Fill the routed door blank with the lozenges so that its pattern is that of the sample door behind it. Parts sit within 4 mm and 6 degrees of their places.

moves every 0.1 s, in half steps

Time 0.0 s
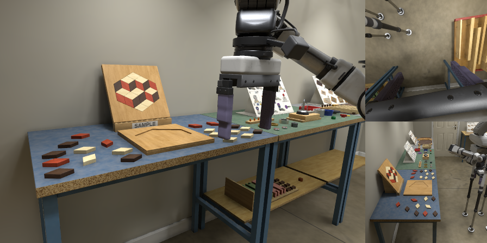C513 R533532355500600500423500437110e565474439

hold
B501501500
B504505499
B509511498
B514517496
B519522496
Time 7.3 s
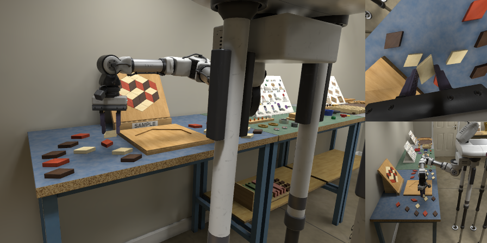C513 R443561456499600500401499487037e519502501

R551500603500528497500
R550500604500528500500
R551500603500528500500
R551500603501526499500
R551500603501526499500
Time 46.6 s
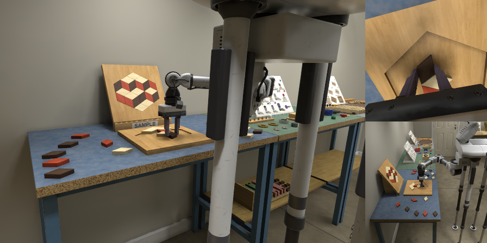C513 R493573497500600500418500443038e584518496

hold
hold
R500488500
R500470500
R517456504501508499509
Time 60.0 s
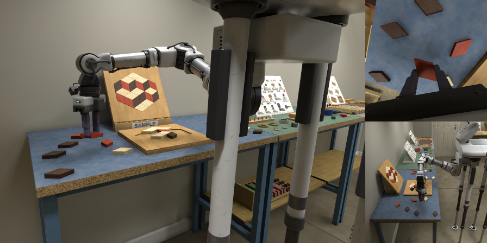C513 R428561450500600500532500595037e507493495

R570502591501532499500
R570500591500534500500
R571500589500534500500
R571500589500532500500
R570500591500532497500
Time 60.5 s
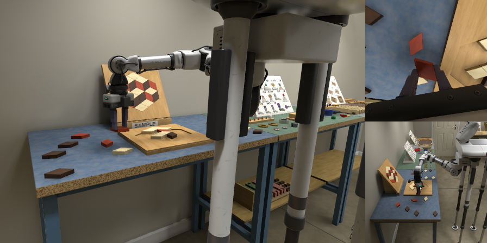C513 R446561473499600500558500582037e532494502

R570500591500534497500
R570502591500534500500
R567510588500532500500
R563518580500530500500
R550528563501524499500
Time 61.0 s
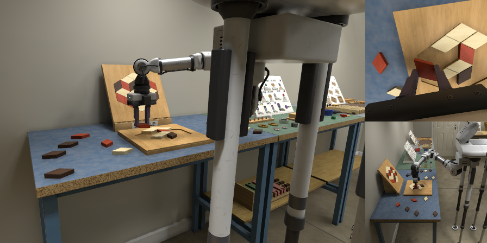C513 R464563495500600499578501562037e554494501

R531536539501516499500
R513532520500508500500
R504516507500504500500
hold
hold
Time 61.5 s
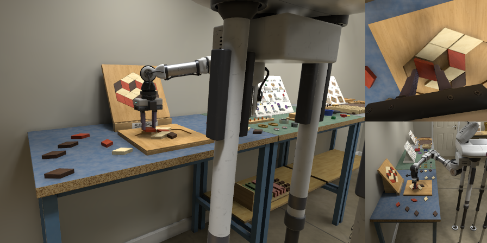C513 R468568500500600500583500556037e557496501

R500500500
hold
R500508500
R499514501
R497518500
R499518501
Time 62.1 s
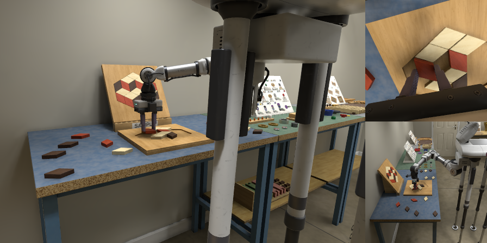C513 R468570500500600500583500556037e557497502

R500518500
R500514500
R500508500
hold
hold
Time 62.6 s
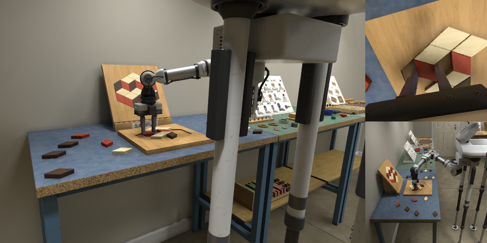C513 R468573500500600500583500556037e557499502

R500500500500500500514
R500500500500500500506
hold
hold
hold
hold
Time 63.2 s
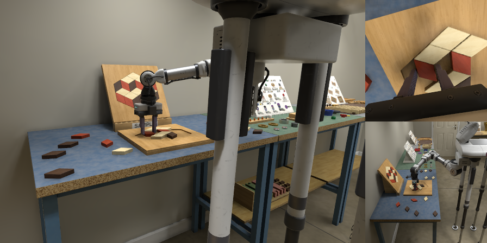C513 R468573500500600500583500556043e557499502

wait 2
R500490500
R501472499
R489456488500492500509
R467450470500480500500
R442458452500468500500
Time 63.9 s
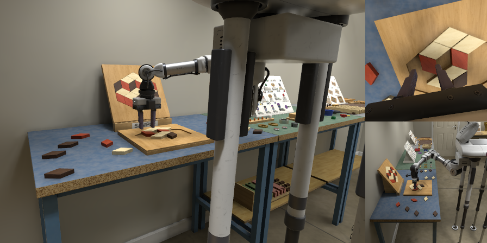C513 R465566498500600500580500561043e555495501

R427474439500462500500e426502508
R421490432500462500500
R421498432500462500500
R421500432500462500500
R419500430500462500500
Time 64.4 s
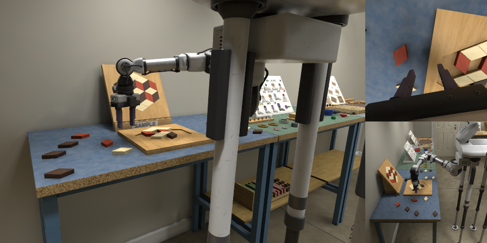C513 R446562482500600500555500583052e533496502

R419500430500462500500
R419500430500462500500
R421500432499462501500
R421500432499462501500
R421500432500462503500
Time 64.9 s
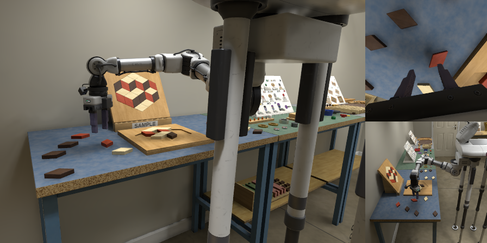C513 R426562464501600500525500597052e509498497

R419500430501462501500
R419502430500462500500
R421504432500462500500
R425512433499462501500
R430522439500464503500
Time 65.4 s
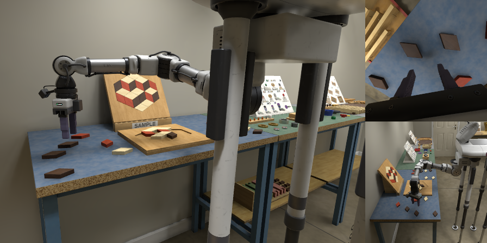C513 R406563447501600500491500600052e487502486

R445532453500472503500
R466538472501480501500
R485532489500488500500
R494518497
hold
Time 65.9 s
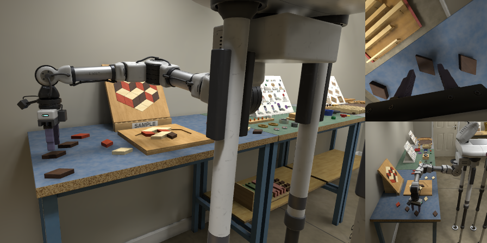C513 R397571440501600500475500597052e478507479

hold
hold
R501516501
R500532500500500500495
R500534500
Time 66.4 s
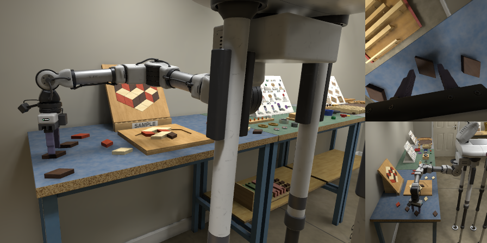C513 R397575440501600500475500597052e478508480

R500522500
hold
R500502500
hold
R500500500500500500460
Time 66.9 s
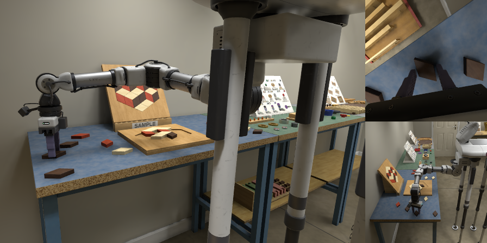C513 R397577440500600500475500597040e478510480

R500500500500500500460
R500500500500500500490
R500500500500500500490
R500490500500498500490
R500470500
R507448507501494501500
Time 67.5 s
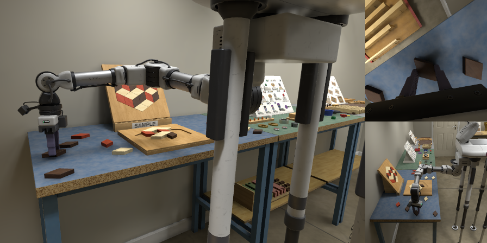C513 R397574440500600500474500597037e478509480

R522432521500484500500
R544434539500476500500
R563452556500472500500
R577474568500470500500
R583490573499470499500
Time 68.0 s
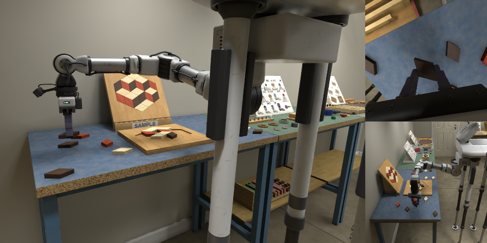C513 R409561451499600500456499590037e491502489

R583498573499470499500
R585500574500470497500
R582500574501470499500
R582500574500470500500
R583502573500470500500
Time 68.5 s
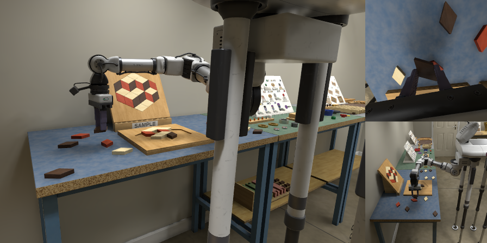C513 R430561469500600500434500575037e515502500

R585500574500470500500
R585502574501470499500e597514519
R583504576500470497500e596520515
R578510570500470497500
R572518564500472500500
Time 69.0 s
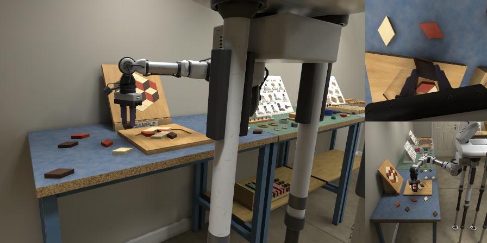C513 R451562487500600500416500555037e540506505

R556528549500478500500
R535536533500484500500
R515530516
R505516506
hold
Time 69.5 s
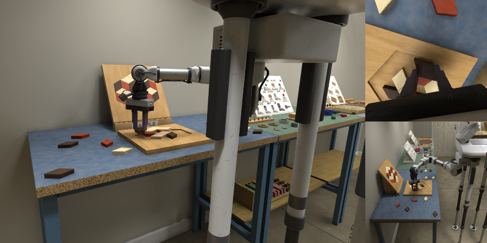C513 R460568495500600500410500544037e550510505

hold
hold
R500506500500498500500
R499514499
R499518499
R499518501
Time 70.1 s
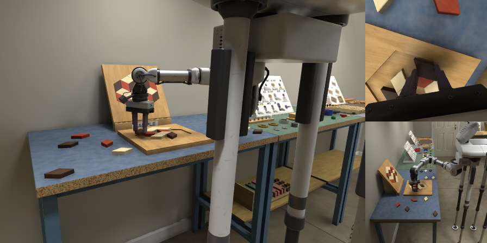C513 R460570495500600500410500544037e550511505

R499516501
R500514500
R500508500
R500504500
hold
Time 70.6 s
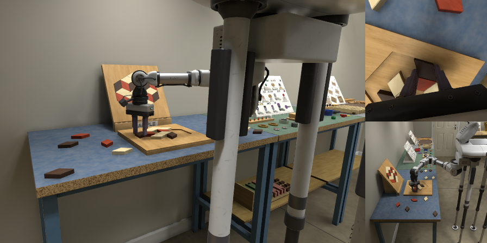C513 R459573495500600500410500544037e550513506

hold
hold
hold
R500500500500500500514
R500500500500500500506
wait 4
R500490500
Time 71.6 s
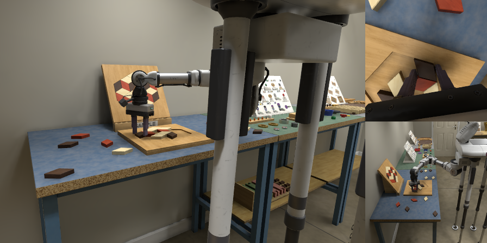C513 R459573495500600500410500544043e549513506

R500472500
R486456499500508500509
R460450501500524500500
R433458502500536500500
R416474501500540500500
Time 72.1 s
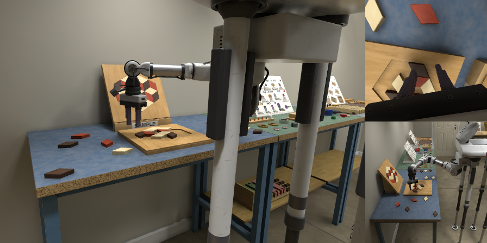C513 R450563495500600500419500559046e543507505

R408488501500540500500
R407496502500540500500
R407500502500542500500
R408500501500542500500
R408500501501540501500
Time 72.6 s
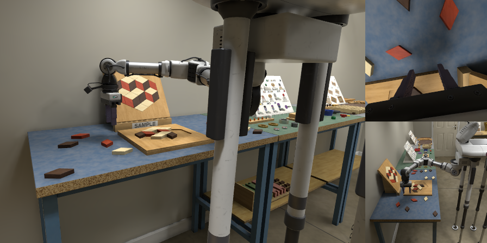C513 R427562495501600499445501584052e519506502

R408500503501540501500
R408502503501540501500
R407506502500540500500
R408512501500540500500
R412522502501540501500
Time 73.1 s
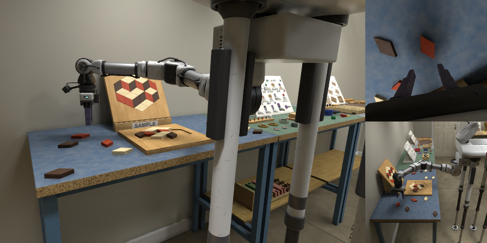C513 R404564496501600499477501597052e496507493

R429532503501536501500
R453540502501528501500
R477536502501516501500
R493520501
R499506501500502500500
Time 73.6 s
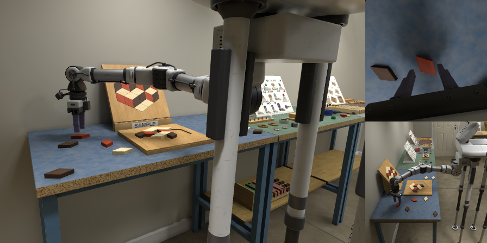C513 R395571496500600500494500600052e485512486

R500500500
hold
hold
hold
R501518501
R501534501500502500495
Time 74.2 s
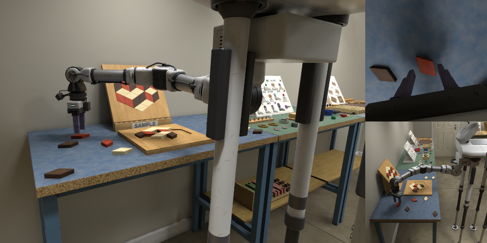C513 R396573496500600500494500600052e485512486

R501536501
R499520501
R500508500
hold
hold
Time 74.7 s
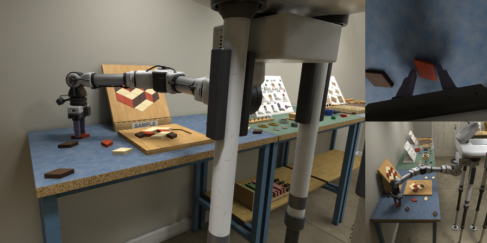C513 R395577496500600500495500600047e485515487

R500500500500500500460
R500500500500500500460
R500500500500500500490
R500500500500500500490
R500496500500500500490
R500480500
R504460502500502500500
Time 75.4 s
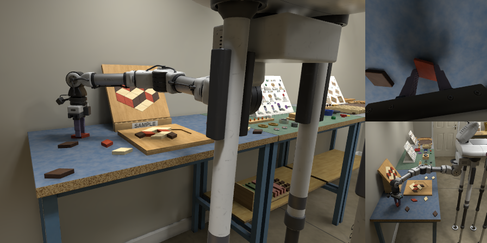C513 R395575496500600500495500600037e485514487

R520440506500510500500
R542430510500520500500
R571440518500526500500
R594462522500528500500
R606484527500530500500
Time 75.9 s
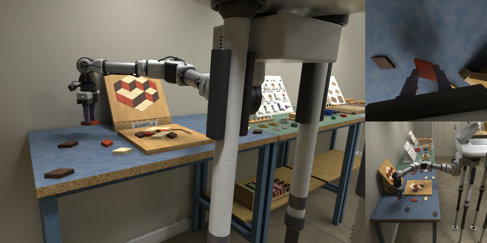C513 R408562500500600501512499599037e499505494

R611494526499530499500
R612498527499530499500
R612500527499530499500
R612500527499530499500e608496523
R612502527499528499500
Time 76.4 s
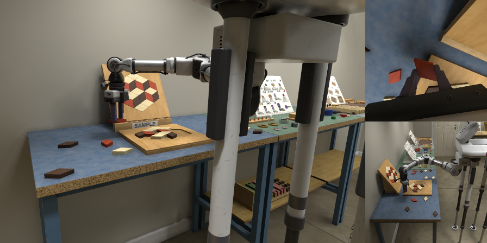C513 R436561506500600501537500593037e527502503

R611502528499528499500
R611502528499530499500
R609500527499530499500
R611500526500530500500
R611500526500530500500
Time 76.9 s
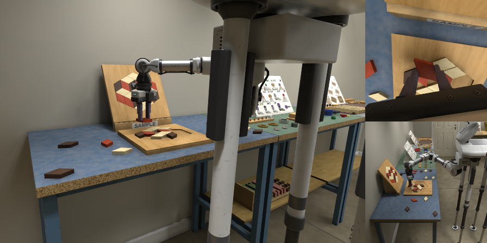C513 R464561513500600500559500581037e554500503

R612500527500528500500
R611502528499528499500
R609506527499528499500
R601514524499528499500
R587524520500524500500
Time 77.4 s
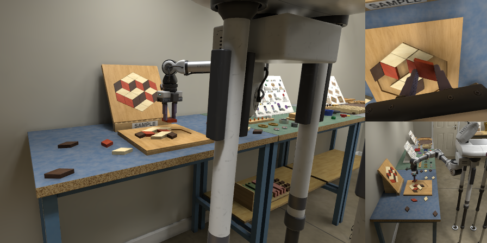C513 R491562519500600500577500563037e579499495

R560532515500518500500
R535536508500512500500
R514524503
R504510502
hold
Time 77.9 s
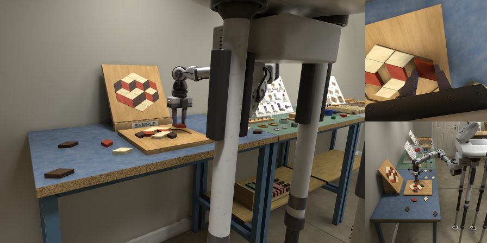C513 R500568522499600500583500556037e586502492

hold
R500506500
R500512500
R500518500
R499518501
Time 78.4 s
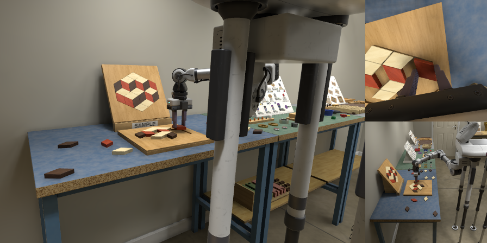C513 R500571522500600500583500556037e586503492

R499518501
R500514500
R500510500
hold
hold
